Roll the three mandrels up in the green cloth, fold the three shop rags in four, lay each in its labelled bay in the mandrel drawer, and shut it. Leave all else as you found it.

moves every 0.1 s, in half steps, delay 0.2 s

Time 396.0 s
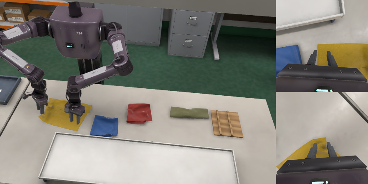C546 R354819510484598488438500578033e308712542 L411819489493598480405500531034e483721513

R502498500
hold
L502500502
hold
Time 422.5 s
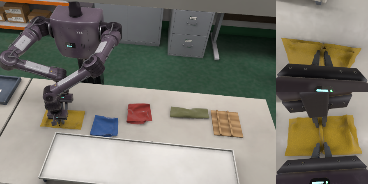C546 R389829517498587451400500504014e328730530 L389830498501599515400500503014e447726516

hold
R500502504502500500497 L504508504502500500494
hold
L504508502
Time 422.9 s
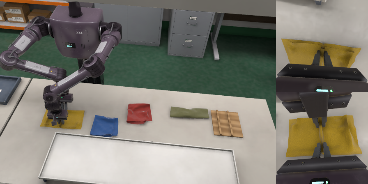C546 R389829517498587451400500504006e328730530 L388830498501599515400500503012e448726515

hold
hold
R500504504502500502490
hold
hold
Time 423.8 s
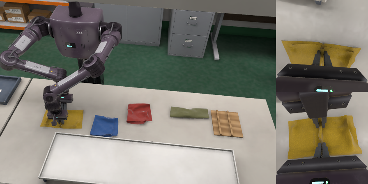C546 R389829517498587451400500504003e328730530 L388830498501599516400500503012e448726515

R501502508502500504500 L506506499500500504500
R501502510503500506500 L506506499499500506500
R501500510503500508500 L504506498499500506500
R503500508501498506509 L504504498
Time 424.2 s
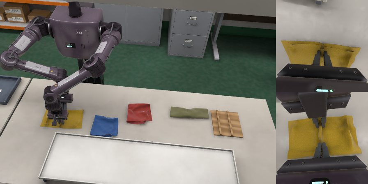C546 R389829517496587451400498504005e330731530 L389830499498599516400497503011e450726515

R503500508501498506500 L504504498498500504509
R503498508503500506500 L504504496499500506500
R503498508503500506500 L506502495499500506500
R503498510503500506500 L506502495499500506500
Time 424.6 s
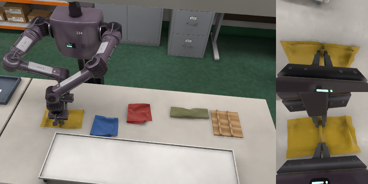C546 R389829518493587451400494503006e334732528 L389830498495599516400495504013e453726514

R503498510503500506500 L504502496499500506500
R501498510503500506500e519496494 L504502496499500506500
R501498510503500506500e523488492 L503502494499500506500
R501500510503500506500e525486491 L503500494499500506500
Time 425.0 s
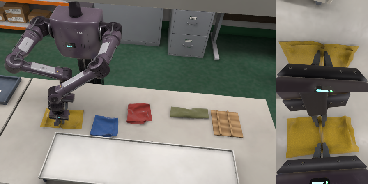C546 R390829518489587452401490504006e338732527 L389830498491598516401490504013e456726513

R501500508501500506500e523488490 L503500494499498506500
Re514494495
L502500498498500500497
hold
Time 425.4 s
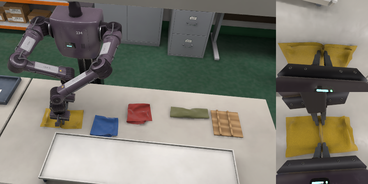C546 R390828519486586451401486504005e343730526 L389830498487598517401486503012e458726513

hold
L502500498498500500509
L502500498498500502497
hold
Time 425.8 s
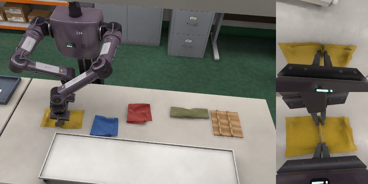C546 R389828519486586451401486504005e343730526 L389830497487598516401487504009e458726513

hold
L502502500500500500497
hold
L504500500500500500497
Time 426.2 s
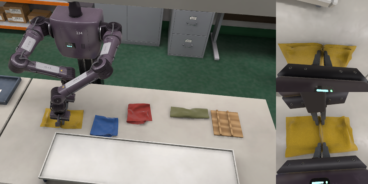C546 R389828519486586451401486504005e343730526 L389830497487598516401486504005e459726513

L504500500498500500497
hold
hold
hold
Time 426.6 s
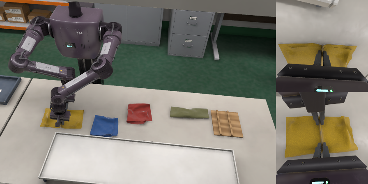C546 R389828519486586451401486504005e343730526 L389830497487598516401486504004e459726513

R501500506502500500490
hold
hold
hold
hold
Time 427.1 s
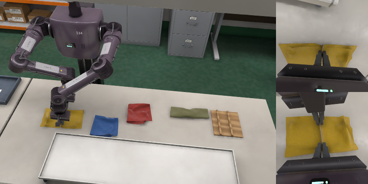C546 R389828519486586452401486504005e343730526 L389830497487598516401486504004e459726513

hold
hold
R501490506e502488498 L502492498
R501480506e506474495 L502482498
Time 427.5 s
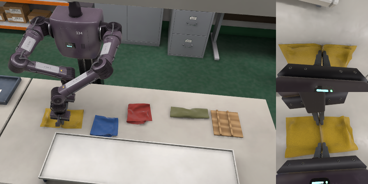C546 R389828519486586452401486504004e343730526 L389830497486598516401486504004e459726513

R501468506e509458493 L502466500
R501460506e513444493 L502454500
R502456504e516440494 L502452500
R504456504e516440498 L502454500
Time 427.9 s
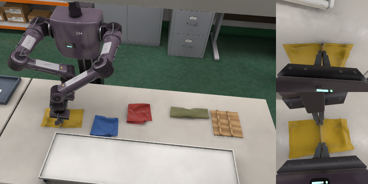C546 R389822519486587452401486504004e345721524 L389824497487598516401486504004e461723512

R502466502e510452501 L502462500
R500476502e504466502 L500472500
R498486504e500482502 L500486500
hold
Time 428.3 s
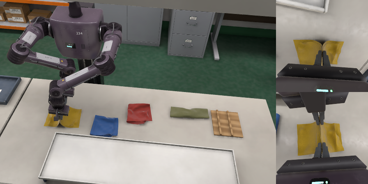C546 R390814519486587452401486504004e349711524 L389815497486598516401486504004e462719512

hold
hold
hold
R500486504500500502500e506478501 L498482502
R498470504e517452506 L496466500500500502500
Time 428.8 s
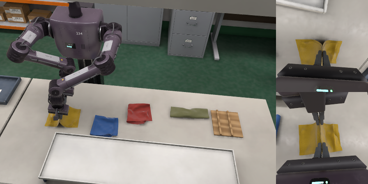C546 R390814519486587452401486504004e349710524 L389815497487598516401486504004e462719512

R496454502500500504500e515438511 L494450501500500504500
R492442503501502508500e501442514 L492440501499500506500
R490438503501502508500e489452515 L490434499499502508500
R488440503501502506500e483460514 L488440499501502508500
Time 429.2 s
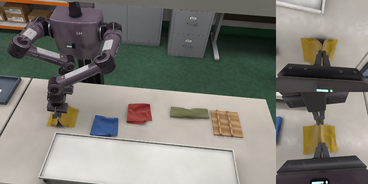C546 R389807519484586452401483504004e352698526 L388807497485597516401484504004e464714512

R482448504501502508500e479464514 L479446496501500508500
R472458505501502508500e477472514 L472456497501500508500
R460468506501502510500 L460466498499502508500
R450478505503504512500 L448476501499502510500
